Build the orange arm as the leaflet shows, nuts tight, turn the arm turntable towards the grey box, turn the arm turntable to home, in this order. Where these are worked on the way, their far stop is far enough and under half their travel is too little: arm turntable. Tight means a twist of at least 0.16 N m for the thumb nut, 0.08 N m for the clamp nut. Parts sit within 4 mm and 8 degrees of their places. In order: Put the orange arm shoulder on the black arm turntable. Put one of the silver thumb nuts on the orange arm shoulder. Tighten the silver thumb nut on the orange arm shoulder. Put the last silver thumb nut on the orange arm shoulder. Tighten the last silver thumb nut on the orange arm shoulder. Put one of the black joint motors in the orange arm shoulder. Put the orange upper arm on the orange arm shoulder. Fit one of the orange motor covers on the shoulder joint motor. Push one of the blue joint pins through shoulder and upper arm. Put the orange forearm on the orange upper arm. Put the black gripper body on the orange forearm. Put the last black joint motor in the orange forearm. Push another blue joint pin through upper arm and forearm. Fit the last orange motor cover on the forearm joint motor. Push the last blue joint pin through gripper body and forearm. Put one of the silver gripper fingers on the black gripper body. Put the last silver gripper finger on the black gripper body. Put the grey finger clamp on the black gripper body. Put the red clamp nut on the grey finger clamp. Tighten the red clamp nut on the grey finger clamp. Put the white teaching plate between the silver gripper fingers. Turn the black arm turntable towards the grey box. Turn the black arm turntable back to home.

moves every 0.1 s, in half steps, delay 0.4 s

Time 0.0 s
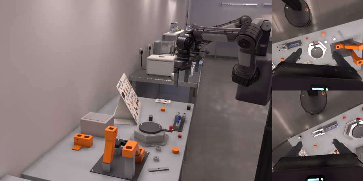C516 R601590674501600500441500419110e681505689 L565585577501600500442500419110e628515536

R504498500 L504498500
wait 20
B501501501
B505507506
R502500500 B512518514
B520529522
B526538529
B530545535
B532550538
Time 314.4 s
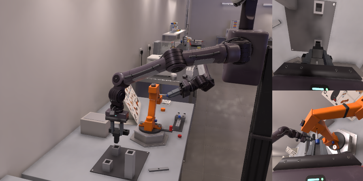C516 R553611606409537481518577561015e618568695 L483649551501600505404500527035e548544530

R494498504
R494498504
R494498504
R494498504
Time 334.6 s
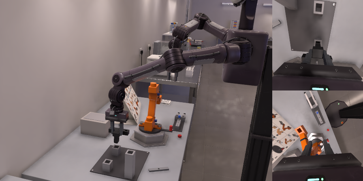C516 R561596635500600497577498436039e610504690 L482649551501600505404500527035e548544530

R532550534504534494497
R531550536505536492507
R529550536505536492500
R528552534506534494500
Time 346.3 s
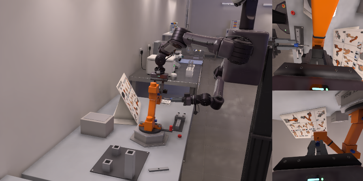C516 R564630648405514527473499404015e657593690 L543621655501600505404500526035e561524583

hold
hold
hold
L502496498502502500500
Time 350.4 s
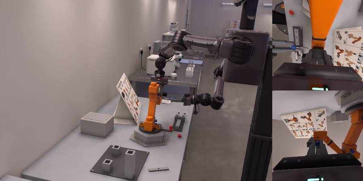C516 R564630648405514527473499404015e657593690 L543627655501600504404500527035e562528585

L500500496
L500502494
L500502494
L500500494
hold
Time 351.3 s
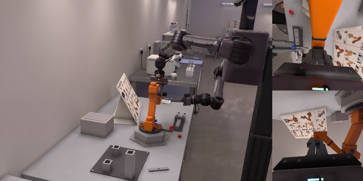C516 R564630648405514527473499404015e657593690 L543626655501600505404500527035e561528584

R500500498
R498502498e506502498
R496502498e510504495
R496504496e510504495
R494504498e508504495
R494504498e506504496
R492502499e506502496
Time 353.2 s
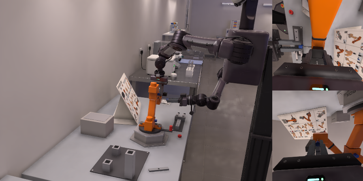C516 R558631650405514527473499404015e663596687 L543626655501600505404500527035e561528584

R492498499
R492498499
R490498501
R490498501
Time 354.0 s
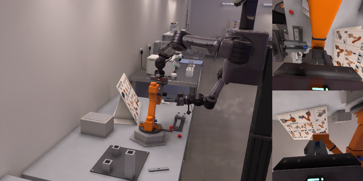C516 R553631651405514527473499404015e662596686 L543626655501600505404500527035e561528584

R498498498
R500498498
hold
hold
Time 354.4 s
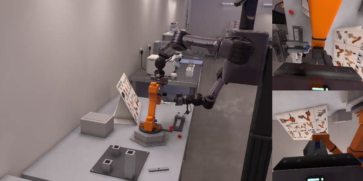C516 R551632652405514527473499404015e661597686 L543626655501600505404500527035e561528584

hold
R500498498
R498498498
hold
R496500498
R496500500
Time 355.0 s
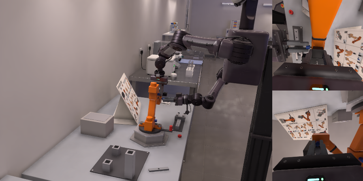C516 R551631652405514527473499404015e661597686 L543626655501600505404500527035e561528584

R496498500
R496498500
R496498500
R496498500
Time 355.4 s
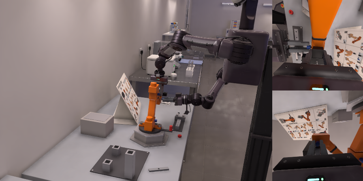C516 R550632652405514527473499404015e661597686 L543626655501600505404500527035e561528584

R496498500
R496498500
R494498500 L502502494
hold
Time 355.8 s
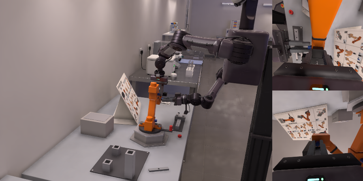C516 R549631652405514527473499404015e661597686 L543626655501600505404500527035e561528584

R492500499
R492500501
R492498501
R500498498 L500498496500500500500
hold
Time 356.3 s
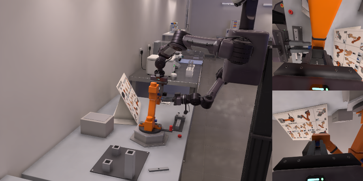C516 R549631652405514526473499404015e660597686 L543626655501600505404499527035e561528584

hold
hold
hold
hold
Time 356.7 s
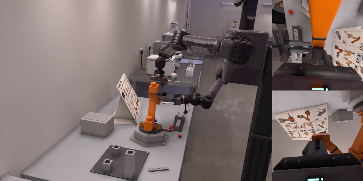C516 R549631652405514527473499404015e660597686 L542626655501600505404499526035e561528584

R500500498500500500515 L500500496500500500514
R500500498500500500509 L500500496500500500513
hold
hold
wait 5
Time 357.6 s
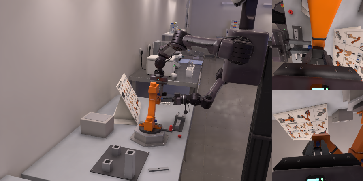C516 R549632652405514526473499404024e660597686 L542626655501600505404500526035e562528584

hold
hold
hold
L504498498
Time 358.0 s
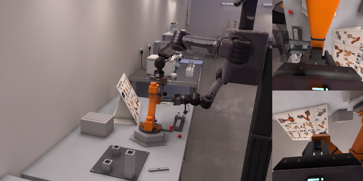C516 R548632652405514527473499404024e660597686 L542626655501600505404500526048e561528584

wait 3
R517498493 L502482498
R533498488 L502462500
R549500486 L504438500
R559500484 L506424498
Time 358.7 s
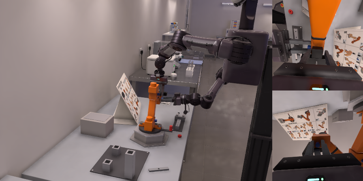C516 R549632652405514527473499404024e660597686 L542626656501600505404499526048e562528585

R551502490504494494500e541490511 L503414484500504500500
R534506498509486487500e536476529 L502410466498508500503
R520506501509482483500 L500418442498512502500
R514508501509480481504 L502432424498516502497e483442433
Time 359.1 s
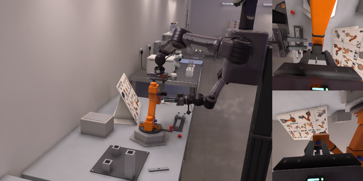C516 R555632651405515527473499404024e664596686 L543618656501600505404499527048e562523584

R512508501511478481500 L504438416496516500500e493432429
R516508503511478483500 L506440412496518500493e499438430
R516506507509478483500 L505448408496518500500e497454426
R516508507509478481497 L501462404496518500500e498468422
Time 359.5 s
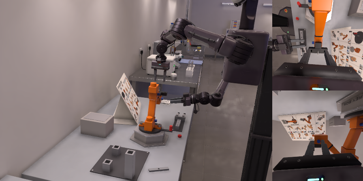C516 R563633651404522519482506402024e671592691 L543599650500600504405499532048e559511575

R515508509511480481500 L499478400496520502500e498476420
R515510509511480481500 L498496396494522502500
R514508507509478481500 L496510395496520502500
R513508509509478481500 L495522399496520502503
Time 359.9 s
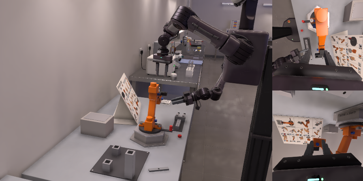C516 R566635652406534505500515401028e674581702 L544587631500600502410499544044e558498557

R515510509511478481500 L497534402496520502500
R515510509509480481500 L497540406498518504500e505512430
R515510509509480481500 L495544407498518504500
R513508509511478481504 L495544407496518502497
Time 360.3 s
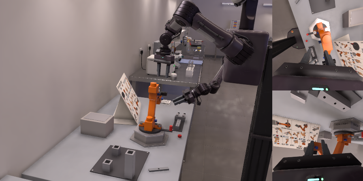C516 R569637654412548494519522404025e675570709 L543585609498600499419499558044e558494538

R513510511511478481500 L497544408496518502500
R513512511509480481500 L495544407498518504500
R513512511509480481500 L495544409498518504500
R513512513511478481500 L495544409498518504500
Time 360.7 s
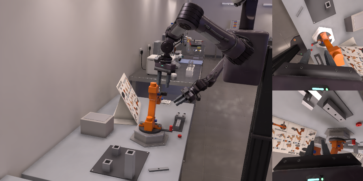C516 R572640656422561485537526411025e676561714 L542594588495600498428498570047e559497520

R513514513511478481500 L494548411496518504500e525554430
R513514515509478481500 L494554415496518504500e527572430
R513516515509478481500 L494562419498518504500e533580434
R511516515511480481503 L492566423498518504497e540576441
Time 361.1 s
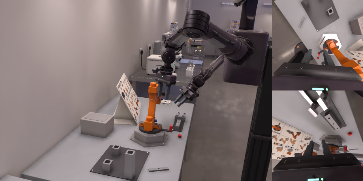C516 R575643659435573479555526420029e675556716 L541604567493600496439499579041e563505504

R509516515511480481500 L493570425498518504507e542568453
R509514517509480481500 L497574432498518504500e541556459
R507514517509480481500 L497576438498516506500
R509518517512478479494 L494578441498516506500e532530478
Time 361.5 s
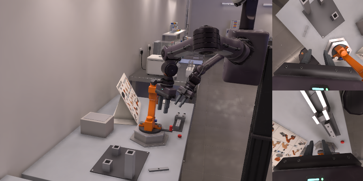C516 R577646663450583476571523433029e671555716 L539616549490599496451499587041e570520487

R509516519511478481500e468514498 L494580445500516506500e525528484
R509514519509480481500e452508495 L496582446500516504500
R509516515512480479504 L498584452500516504500
R507518515511480481500 L497588464500514504503
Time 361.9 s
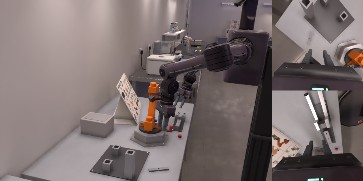C516 R579650666467591476583516447032e664558716 L538633533487599495463500593038e580532478

R507522515509484485500 L497586480
R505526514507488488500 L500578494e468532526
R501530510 L502560500502500502495
R502528504500498498500 L504540502
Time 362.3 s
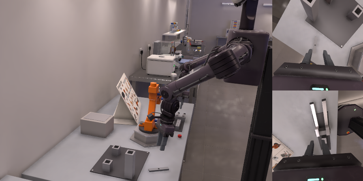C516 R581654670485597480592507463026e654560715 L536652521484599496475500597038e583537476

R504518500 L504518502
R502504500 L504504500500500500505
hold
hold
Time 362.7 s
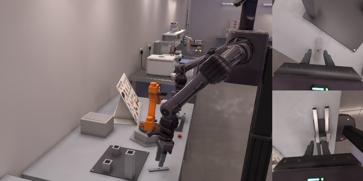C516 R581660673495599484596500471026e648563713 L536670517483598496478500597041e577543480

hold
hold
hold
L502498502
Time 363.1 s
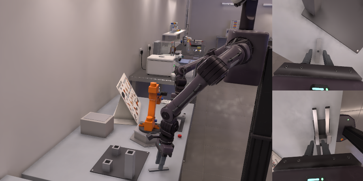C516 R581662672496599484596499472026e647564712 L536673518483598496478500597036e576544482

R504500504 L502498504
hold
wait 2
R502500500 L502500500500500500503
R502504500 L504502502
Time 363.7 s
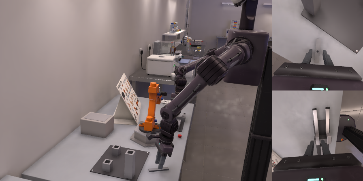C516 R581662673496599484596500472026e647564712 L536673518483598497478500597036e576544482

R502508500500500502503 L506506502498500500500
R502510500 L506508500
R504510502500498500500 L504508500498500502492
R504510500 L504508500
R502510500500500500496 L504508500500500500500
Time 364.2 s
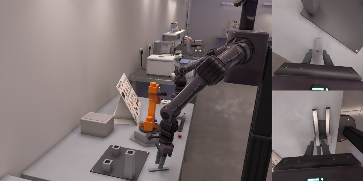C516 R581663673496599484596500472026e647564712 L536673518483598496478500597037e576544482

R502510500 L502508498
R502508500 L502508500
R502506500500500502504 L502506502
L502502500
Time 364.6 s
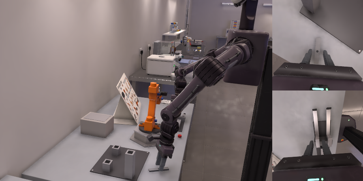C516 R581666673496599484596500472029e647565712 L536676518482598495478501597039e575545483

R502500500
hold
L502498500500500500503
hold
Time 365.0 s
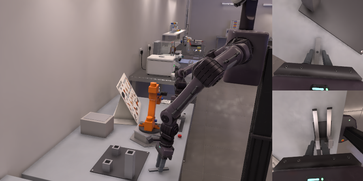C516 R581667673495599484596500472023e647566711 L536678519483598495478501597031e574546484

hold
R502498500500500500477 L502498500500500500469
hold
hold
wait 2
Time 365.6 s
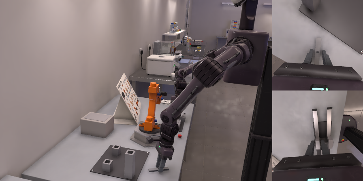C516 R581668673495599484596501472023e647566711 L536678518483598495478501597034e574546484

hold
hold
hold
R502490500 L502484500
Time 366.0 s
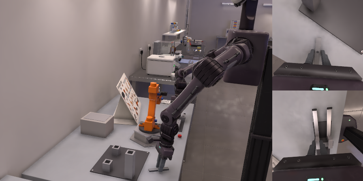C516 R581667673495599484596500472013e647566711 L537677518483598495478501597018e574546484

R504478502502500500500 L502466502
R504466502 L504448504
R502458504504500498500 L506436506
R500452506 L507426515500502500500
R495448508504500498500 L506420525500506500500
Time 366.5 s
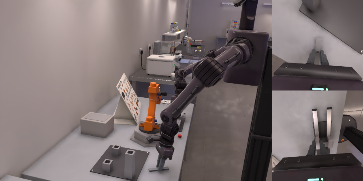C516 R581667673495599484596500472013e647566711 L536676518483598495478501597017e574546484

R489448511 L507424537500510502500
R485448513 L511428545500512502500
R485448513 L512432553500514500500
R483448515e482472505 L512434557500514500500
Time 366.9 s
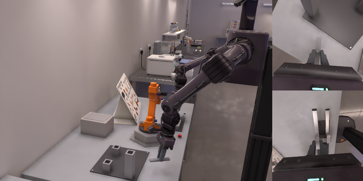C516 R581658674495599487596501472013e648563713 L537663520482598496478500598017e581541478

R483450515502500500500e475460506 L512436555500514502500
R483450515e473456506 L512436555500514502500
R479450513502500498500e472456504 L514438557500514500500
R475450510e468456500 L514438557500514500500
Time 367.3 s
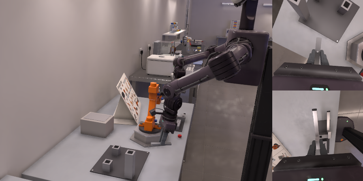C516 R578646676496599488596501472013e646559714 L539646530481598498487500599017e584538476

R471454506e466456498 L516442561500514502500
R470456504e464456495 L517448567500514502500
R468456504502500500500e461456491 L517452571500512502500
R464458501e461456489 L517456573500510502500e437472562
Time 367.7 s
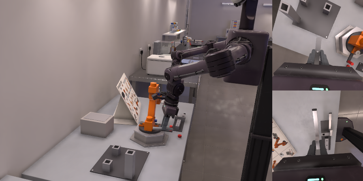C516 R573635680496599489596500472013e641549716 L541632543480598500498500600017e580536478

R462462499e459456485 L521462576500508500500e439456572
R460462497e459456481 L521466576500508502500e442444582
R458464495e458454477 L520470578500508502500e449432591
R459468491e456454473 L520476578502506502500e459440593
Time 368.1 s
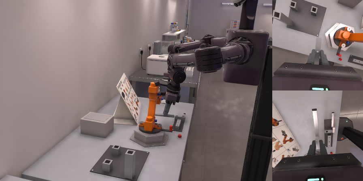C516 R565625681497599490596500472013e635539715 L544620557478598502508500600017e570533486

R457468491e456462471 L520478582502506502500e467458594
R457468491e458474469 L522482584502508502500e475458598
R457470489e458484469 L520484582500508502500e483466597
R457472487e458482465 L520482582500506502500e487480589
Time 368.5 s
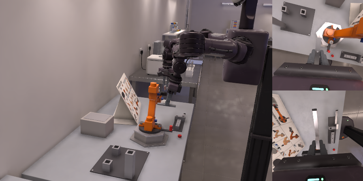C516 R556617680497599490596500472013e626529711 L548613575477597503515501599017e558521503

R459484479e457482461 L520482582502506500500e494484586
R462494469e457492461 L518484578502506500500e506470585
R475508462e464506469 L519484572502506502500e510472577
R491520465e476514478 L518484561502506502500e509488565
